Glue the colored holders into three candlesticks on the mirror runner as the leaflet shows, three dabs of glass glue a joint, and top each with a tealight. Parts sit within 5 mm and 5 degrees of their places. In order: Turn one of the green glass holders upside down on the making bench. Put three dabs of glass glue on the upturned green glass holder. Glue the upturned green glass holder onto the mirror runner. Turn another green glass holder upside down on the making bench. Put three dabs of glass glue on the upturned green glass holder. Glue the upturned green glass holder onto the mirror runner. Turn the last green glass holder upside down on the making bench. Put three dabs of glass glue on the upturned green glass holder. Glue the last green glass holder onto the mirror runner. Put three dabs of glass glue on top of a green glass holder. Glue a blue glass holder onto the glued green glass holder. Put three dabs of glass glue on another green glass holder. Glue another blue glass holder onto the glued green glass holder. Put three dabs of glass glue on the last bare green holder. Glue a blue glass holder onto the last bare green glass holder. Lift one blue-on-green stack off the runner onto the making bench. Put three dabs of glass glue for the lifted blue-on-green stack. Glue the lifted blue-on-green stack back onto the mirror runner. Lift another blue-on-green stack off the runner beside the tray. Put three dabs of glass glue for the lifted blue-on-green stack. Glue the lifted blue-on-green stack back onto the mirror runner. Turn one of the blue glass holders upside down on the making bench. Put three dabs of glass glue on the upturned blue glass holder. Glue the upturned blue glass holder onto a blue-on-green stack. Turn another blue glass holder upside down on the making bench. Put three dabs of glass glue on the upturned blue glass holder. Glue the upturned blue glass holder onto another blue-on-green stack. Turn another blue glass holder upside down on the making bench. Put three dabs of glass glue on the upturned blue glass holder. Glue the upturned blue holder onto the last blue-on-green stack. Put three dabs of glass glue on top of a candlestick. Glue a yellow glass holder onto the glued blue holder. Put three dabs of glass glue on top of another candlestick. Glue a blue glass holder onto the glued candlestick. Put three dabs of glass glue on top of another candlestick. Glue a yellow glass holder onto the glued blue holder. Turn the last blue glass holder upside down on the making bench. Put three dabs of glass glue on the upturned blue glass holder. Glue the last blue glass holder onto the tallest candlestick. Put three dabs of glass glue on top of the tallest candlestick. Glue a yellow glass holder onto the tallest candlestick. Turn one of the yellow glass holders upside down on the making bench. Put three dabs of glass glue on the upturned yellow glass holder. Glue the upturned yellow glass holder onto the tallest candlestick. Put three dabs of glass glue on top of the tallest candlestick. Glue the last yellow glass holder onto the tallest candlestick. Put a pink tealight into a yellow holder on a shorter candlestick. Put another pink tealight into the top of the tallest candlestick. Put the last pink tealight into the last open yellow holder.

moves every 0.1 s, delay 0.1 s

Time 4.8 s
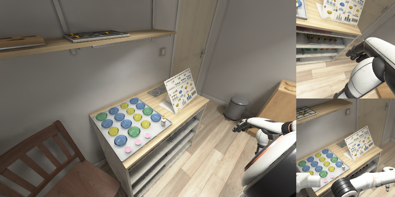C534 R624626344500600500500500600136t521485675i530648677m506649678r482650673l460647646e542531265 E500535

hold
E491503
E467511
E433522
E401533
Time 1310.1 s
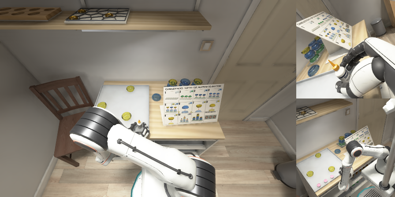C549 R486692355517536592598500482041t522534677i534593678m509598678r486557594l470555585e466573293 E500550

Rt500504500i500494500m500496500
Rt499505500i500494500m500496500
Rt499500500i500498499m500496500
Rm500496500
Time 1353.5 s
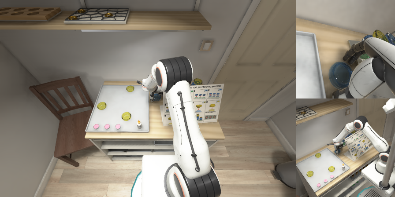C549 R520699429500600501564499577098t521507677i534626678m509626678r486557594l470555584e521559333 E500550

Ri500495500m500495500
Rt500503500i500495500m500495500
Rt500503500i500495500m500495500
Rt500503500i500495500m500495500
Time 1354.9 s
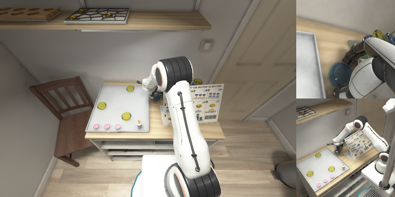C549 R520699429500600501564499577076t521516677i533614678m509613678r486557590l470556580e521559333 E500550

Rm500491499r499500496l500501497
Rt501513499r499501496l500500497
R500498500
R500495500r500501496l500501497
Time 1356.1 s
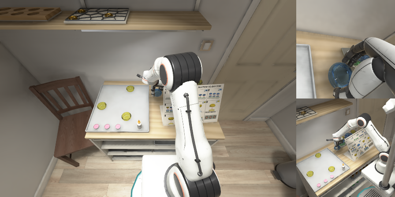C549 R522682431500600501564499577076t522516677i534614678m509612678r486560580l469560573e524552326 E500550

R520463511
R524466513
R529467516
R532473515
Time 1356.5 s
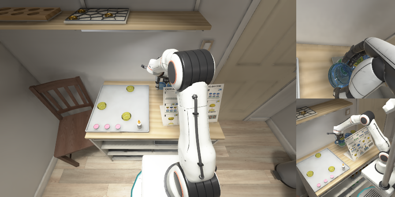C549 R531667436500600501564499577076t522516677i534614678m509612678r486560580l469560573e529547322 E500550

R535479516
R538486515
R540491513
R542494511
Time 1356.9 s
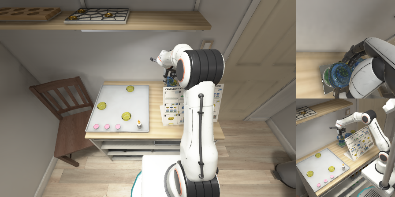C549 R546659443500600500564500577076t522516677i534614678m509612678r486560580l469560573e535547323 E500550

R542496510
R543498509
R543500506
R543502503
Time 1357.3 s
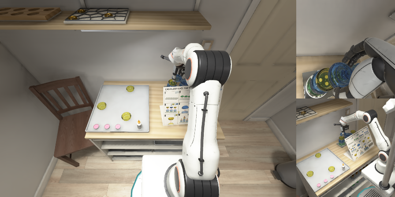C549 R565658448500600500564500577076t522516677i534614678m509612678r486560580l469560573e542549326 E500550

R540503502
R533504502
R523507502
R512509501
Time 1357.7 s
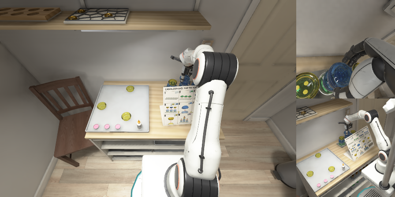C549 R580661449500600500564500577075t522516677i534614678m509612678r486560580l469560573e548552328 E500550

R504509500
R500507499t499513499r499501499
R499505499
R499501500
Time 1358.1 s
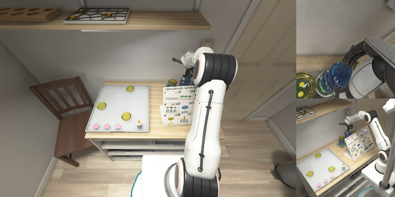C549 R583665450500600501564499577075t521516677i534614678m509612678r486560579l469560572e550554330 E500550

hold
hold
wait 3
R499499498
hold
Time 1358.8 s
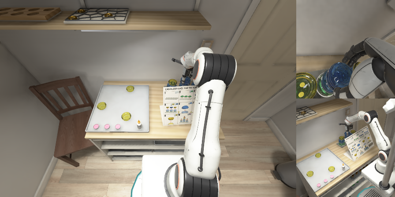C549 R582665450500600501564499577075t521516677i534614678m509612678r485561579l469560572e550554330 E500550

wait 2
R500499499
R501501499t501513499
R501502499
R501502499
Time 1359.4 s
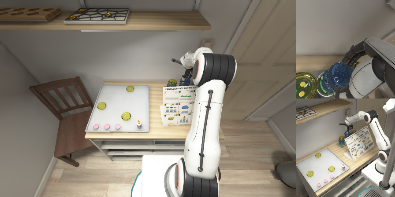C549 R582666450500600501564499577075t521516677i534614678m509612678r485561579l469560572e550554330 E500550

R501502498
R501502498
R500501499
R500501500
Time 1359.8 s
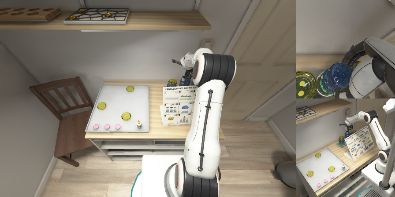C549 R583668450500600501564499577075t521516677i534614678m509612678r485561579l469560572e550555331 E500550

R500502499
R500502499
hold
R500499499
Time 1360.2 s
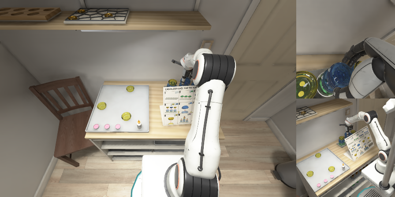C549 R583668450500600501564499576076t521516677i534613678m509612678r485561579l469560572e550555331 E500550

hold
R500499499
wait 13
Rt502514499
Rt502511500i499496500m500494499
Rt502510500i499497500
Rt501509500m500495499
Rt501508500i500498500
Rt501507500m500496499r500501500
Rr500500501l501499501
hold
Ri500498500r500499502l501499502
Rt501506500
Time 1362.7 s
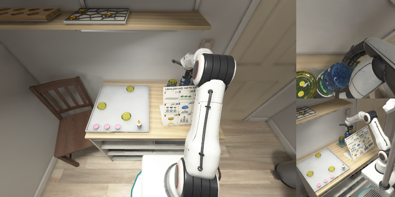C549 R583668450500600501564499577076t522515677i534614678m509612678r486560581l469559574e550555331 E500550

hold
Rr500500501
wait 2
Rt500503500i500499500m500498500
Rt500499500i500499500m500499500
R500498499i500501500m500501500
Rt500498500i500502500m500502500
R499498499t500498500i500503500m500503500
Rt500497500i500503500m500503500
Rt500492500i500509500m500511500r500499503l500498503
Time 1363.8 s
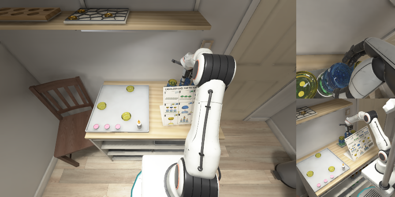C549 R583668450500600501564499577082t521512677i534616678m509615678r486560583l469558575e550555331 E500550

Rt500494500i500509500l500498505
Rt500498500l500499505
Rr500500503l500500504
hold
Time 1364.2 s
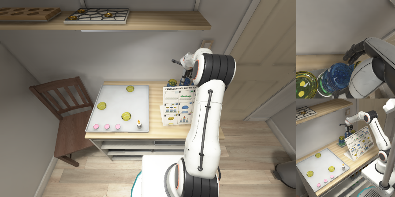C549 R583668450500600501564499577097t521507677i534625678m509625678r486559586l469557580e550555331 E500550

Rr500500503l501500502
Rr500500503l501500502
R500496499r500500503l501500502
R501493499r500500503
R501488499l501499501
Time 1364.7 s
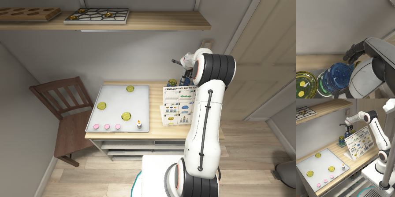C549 R583667450500600501564499577096t521508677i534626678m509625678r486559590l469556583e550554331 E500550

R500484498r500499502
R500480498l500499501
R500480498r500499501
R500481499
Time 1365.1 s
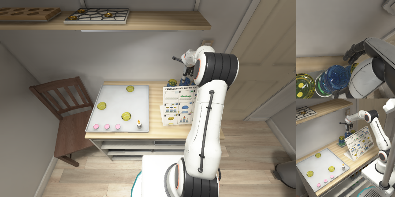C549 R583661450500600501564499577096t521508677i534626678m509625678r486558593l470555584e550552328 E500550

R500484499
R500489498
R500493498
hold
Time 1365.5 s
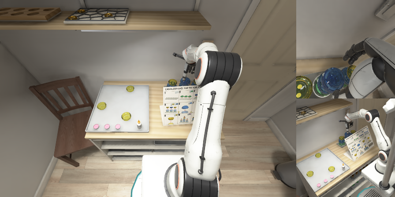C549 R583654449500600501564499577096t521508677i534626678m509625678r486557593l469555585e549550326 E500550

hold
hold
R497498499
R494496498500499500500
R491496497499497499500
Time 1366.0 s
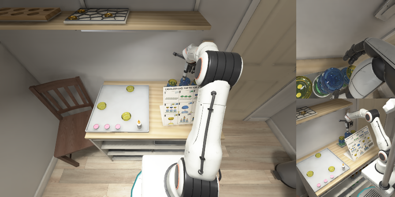C549 R582654449500600501564499577096t521508677i534626678m509625678r486557593l469555585e549550326 E500550

R488497497499494497500
R485499498498490496500
R483501499498487495500
R482502499498486494500
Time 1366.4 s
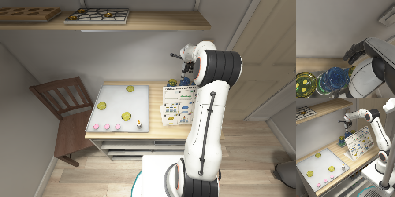C549 R577653449504600499557498582096t521508677i534626678m509625678r486557593l469555585e547549325 E500550

R482504498498485493500
R483503498498485493500
R482504499497485493500
R482504499497485494500
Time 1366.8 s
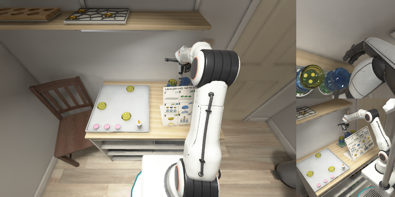C549 R570654448515599498537496593096t521508677i534626678m509625678r486557593l469555585e545547324 E500550

R483504498498485494500
R482503498498484493500
R481504498498485493500
R481504498498485494500
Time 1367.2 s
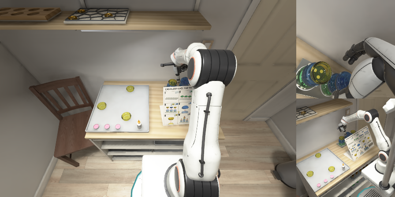C549 R563656448527596499513498599096t521508677i534626678m509625678r486557593l469555585e542547323 E500550

R480504497498485493500
R480503497498485493500
R480503498498485493500
R482504498498485493500
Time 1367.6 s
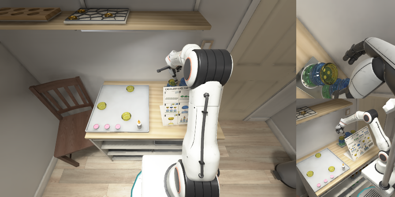C549 R555658448537593503490501600096t521508677i534626678m509625678r486557593l469555585e539547323 E500550

R482505497498485493500
R482505497498485493500
R482504496499485493500
R481504495498485493500
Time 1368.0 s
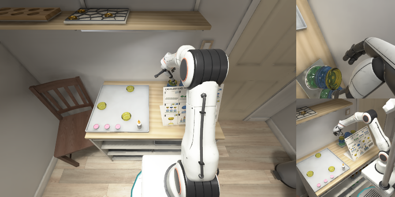C549 R547660448547588510468506594096t521508677i534626678m509625678r486557593l469555585e537547323 E500550

R479504495498485492500
R479504495498486492500
R478505494498486492500
R479504494498486492500
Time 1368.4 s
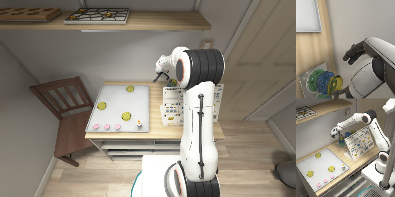C549 R538662447554582519449514585096t521508677i534626678m509625678r486557593l469555585e534546322 E500550

R478504494498485492500
R479504494498486492500
R478505493498486492500
R477506492497486491500
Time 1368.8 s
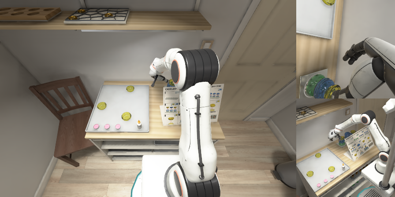C549 R529663446559575529434524571096t521508677i534626678m509625678r486557593l469555585e530546322 E500550

R477506492497486491500
R477505491497487490500
R477505490497487490500
R477504490497487490500
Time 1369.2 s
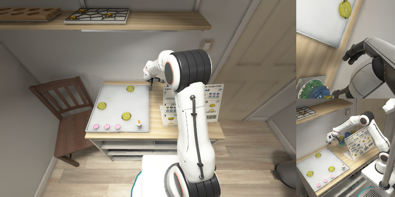C549 R519666443563567539425538555096t521508677i534626678m509625678r486557593l469555585e526547322 E500550

R477504489497487490500
R477505488497488489500
R477505487497489488500
R478504487496490488500
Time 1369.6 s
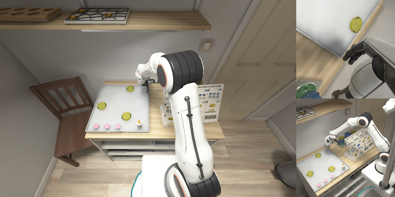C549 R509667439565558549424553538096t521508677i534626678m509625678r486557593l469555585e521548321 E500550

R479502487496490488500
R480502488497491489500
R484503489497493491500
R489502492498496494500
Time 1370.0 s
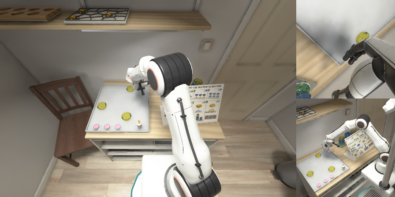C549 R499669435566549557430568523096t521508677i534626678m509625678r486557593l469555585e514549320 E500550

R494500495499498497500
R498499497
R500499498500499500500
R501499499
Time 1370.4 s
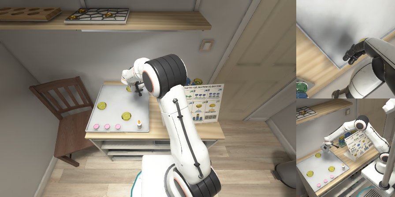C549 R495669433567546559434573518096t521508677i534626678m509625678r486557593l469555585e512550320 E500550

hold
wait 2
R502499499
hold
hold
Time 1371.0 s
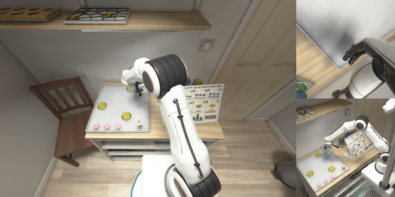C549 R495669433566546559434573518096t521508677i534626678m509625678r486557593l469555585e512550320 E500550

hold
R498498497500500498500t500504500i500495500m500494500
R495498494499499496500t500509500i500489500m500489500
R489497488498498492500t500510500i500488500m500488500
